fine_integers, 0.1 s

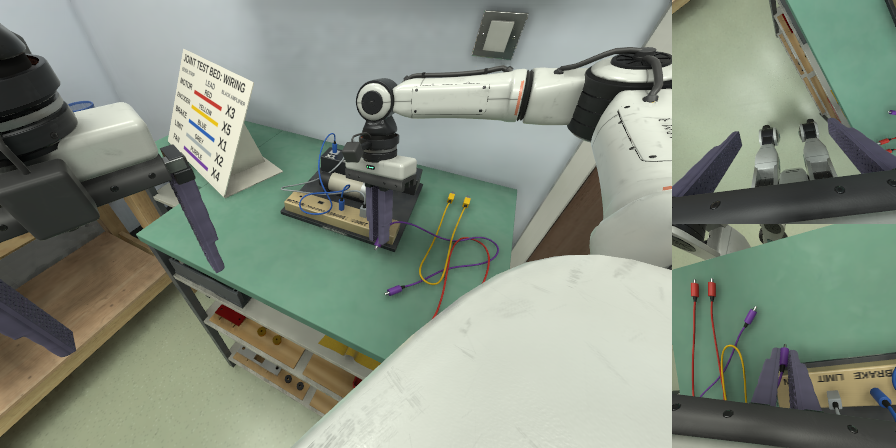R 389 -386 62, -25 11 -96, 97 11 -24, 13. L 373 -10 244, 0 0 -100, 0 -100 0, 128. Base. Head -40 44. Camera 133 -53 489, 55 -47 -69, -65 -76 0
38869,-38614,6230,-19335,-21275,1230,1273,37302,-997,24428,-31410,-5,-1,12800,0,0,0,-7018,7658

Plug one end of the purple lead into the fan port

39176,-39166,7047,-19610,-23856,3482,0,37281,-1008,24456,-31419,-7,0,12800,0,0,-2,-7016,7658
